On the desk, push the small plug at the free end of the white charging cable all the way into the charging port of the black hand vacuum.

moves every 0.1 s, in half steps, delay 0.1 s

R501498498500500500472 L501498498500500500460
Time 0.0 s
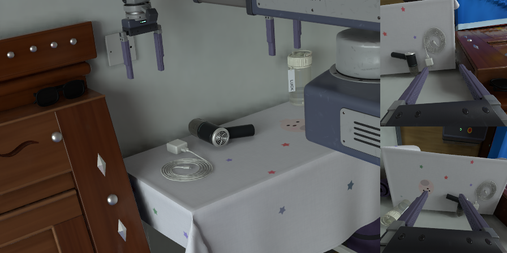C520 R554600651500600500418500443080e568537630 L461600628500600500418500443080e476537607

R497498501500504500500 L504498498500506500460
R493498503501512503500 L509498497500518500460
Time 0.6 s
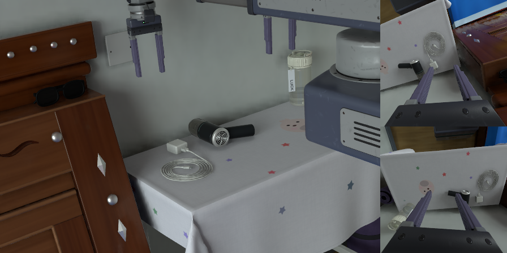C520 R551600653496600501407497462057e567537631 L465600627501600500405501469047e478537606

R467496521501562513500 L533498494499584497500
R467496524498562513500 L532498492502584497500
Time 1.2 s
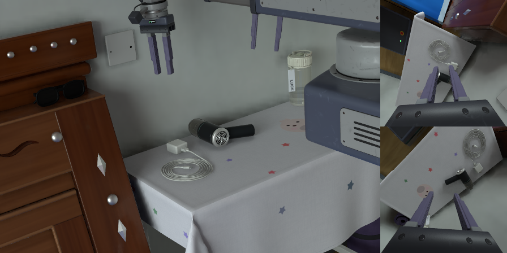C520 R541599660485599505404485524052e564537636 L474600625503600499414503551026e485537604

R465492523492562516500 L518498495502584497500
R465492523492562516500 L515498496504584498500
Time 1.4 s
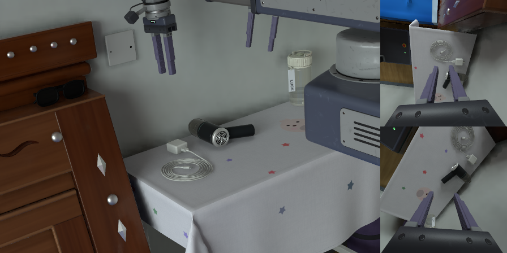C520 R537599663481598507412480544052e563537637 L476600624504600499433504574026e486537604

R465490523490560515500 L513496495504584498500
R467490521489560517500 L512496496505584496500
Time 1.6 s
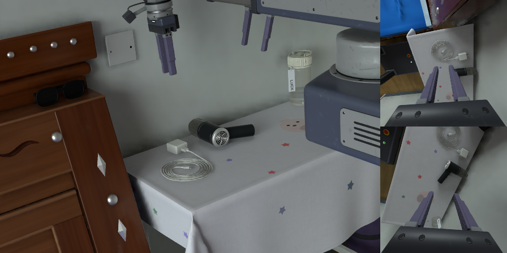C520 R533598665477597508428478566052e561537639 L477600624505600499463503593026e488537603

R468490522488560518500 L509498497503584495500
R469490520489558517500 L506498499505582496500
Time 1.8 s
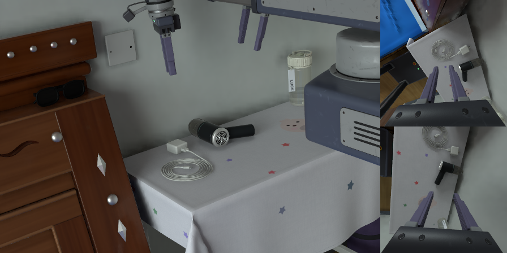C520 R530597668473596509445477580052e560537641 L478600624506600499490502600026e488537603

R473492518491546513500 L503498499504566498500
R481492511493532510500 L501496498503546499500
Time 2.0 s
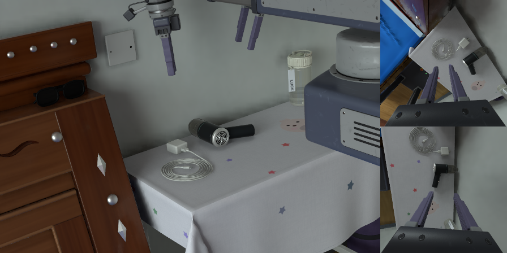C520 R527597670470595511460478589052e559537642 L479600624507600499515500599026e488537603

R489494505496518507500 L501498498501528498500
R497496501498508503500
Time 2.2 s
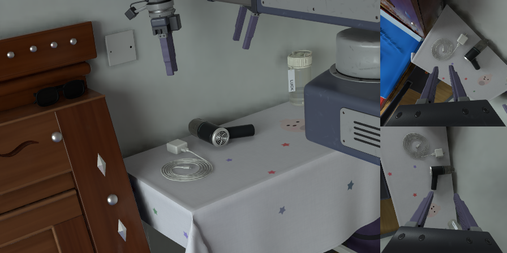C520 R525596670469594511467478592052e559537642 L479600624506600498524500597026e488537603

L501498498
hold
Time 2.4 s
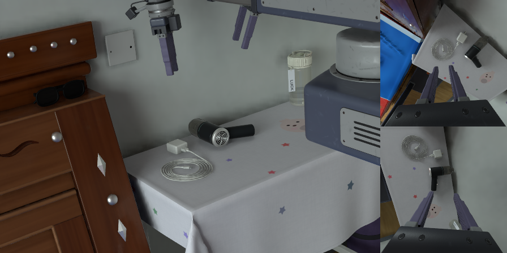C520 R525596671469594511469479593052e559537643 L479599624507600498527500596026e487537603

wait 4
R501498498
hold
hold
hold
R501504498e501508498 L501504498e500508500
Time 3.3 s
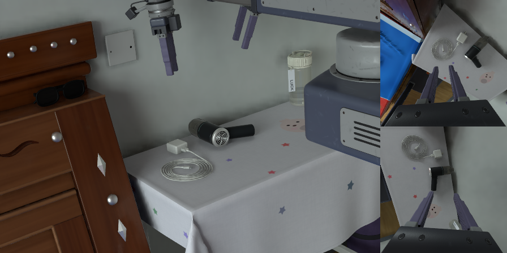C520 R525596671469594511468479592052e559537643 L479599624507600498527500596026e487537603

R501514498e501518498 L501516498e500518500
R501528498e501530498 L501528498e500530500
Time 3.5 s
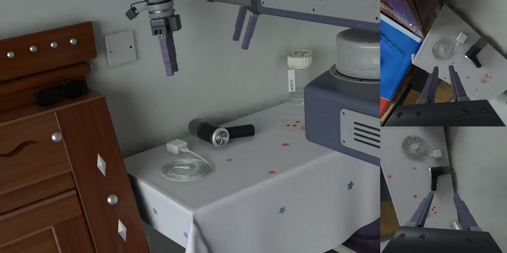C520 R525597671468594511468478592052e559538642 L479601624507600498527500596026e487538603

R501538498e500540500 L501538498e502540501
R501548498e497546501 L501548498e503546499
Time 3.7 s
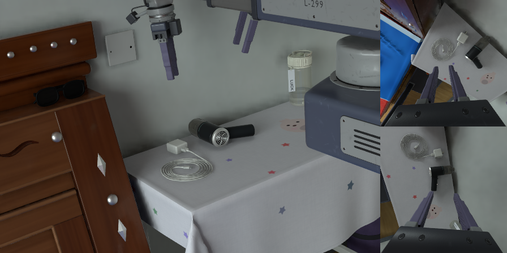C520 R525601671469594511468479592052e559542642 L479605624507600498527500596026e487542603

R501558498e493548503 L500558500e503548499
R501560498e493550503 L500562500e503550499
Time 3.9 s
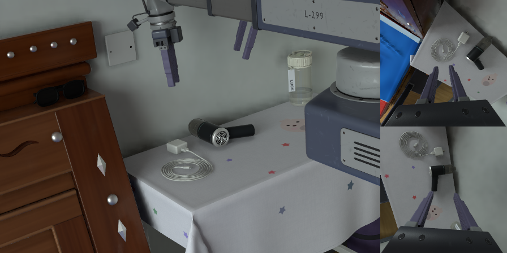C520 R525605670469594511468479592052e559544642 L479608624507600498527500596026e488544603

R501558498e496550502 L500558500e503550499
R501558498e499548502 L501560498e501548498
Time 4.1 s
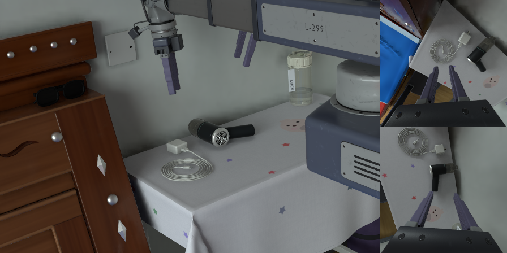C520 R525610670470595511468479593052e558549643 L479613624507600498527500596026e488549603

R500556500e499548502 L501558498e501548498
R500558500e499548502 L501562498e501548498
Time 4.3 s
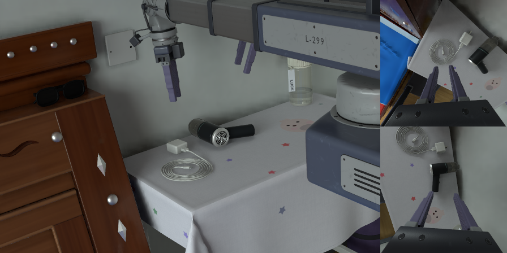C520 R525616670470595511468480593052e558557643 L479620624507600498527500596026e488557603

R501558498e500548500 L501560498e501548498
R501556498e500548500 L501560498e501548498
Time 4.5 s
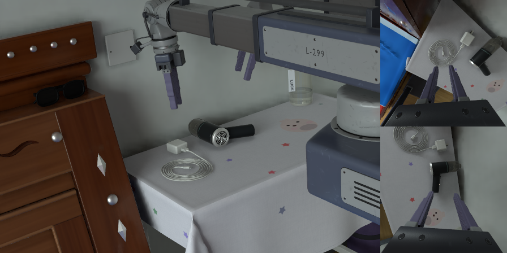C520 R525620671470595511468480593052e558559643 L479623624507600498527500596026e488559603

R501556498e500550500 L501558498e500550500
R500556500e500548500 L500560500e500548500
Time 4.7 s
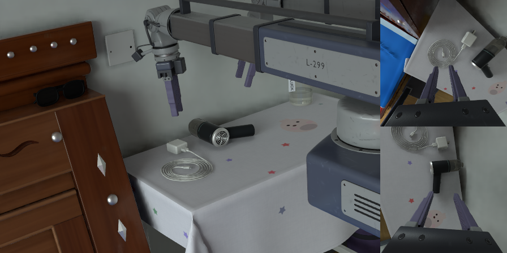C520 R525626670470595511468479593052e558567643 L479629624507600498527500596026e488567603

R501558498e500550500 L500560500e500550500
R501556498e500548500 L501558498e500548500
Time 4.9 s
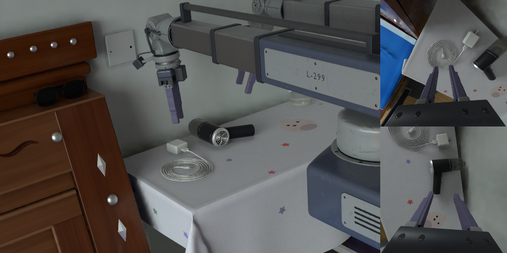C520 R525631671470595511468479593052e558572643 L479635624507600498527500596026e488572603

R501556498e500548500 L501560498e501548498
R500556500e500548500 L501560498e501548498
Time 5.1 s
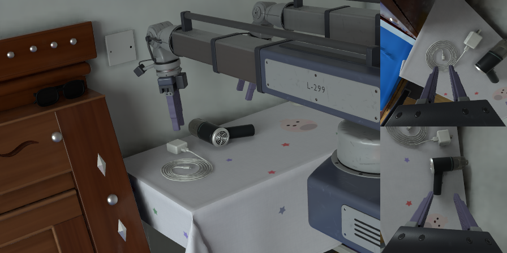C520 R525635670470595511468479593052e558574643 L479638624507600498527500596026e488574603

R500556500e500548500 L500558500e500548500
R501550498e503550499 L501554498e500550500
